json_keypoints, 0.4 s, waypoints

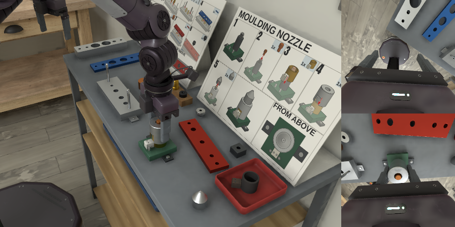R 192 -586 61, 0 0 -100, -47 -88 0, 49. L 374 -32 129, 0 0 -100, 0 -100 0, 110. Base. Camera -350 -953 611, 68 42 -60, 53 -85 1
{"right": {"points": [192.0, -585.9, 181.3, 208.1, -555.8, 61.2, 175.5, -616.3, 61.3]}, "left": {"points": [374.2, -31.8, 248.7, 374.0, -96.5, 128.6, 374.0, 33.5, 128.8]}, "base": [0.0, 0.0, 0.000]}

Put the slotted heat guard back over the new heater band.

{"right": {"points": [191.7, -586.1, 175.9, 206.5, -558.7, 55.8, 176.7, -613.9, 56.0]}, "left": {"points": [374.0, -31.4, 248.8, 373.9, -96.3, 128.7, 373.9, 33.7, 128.8]}}
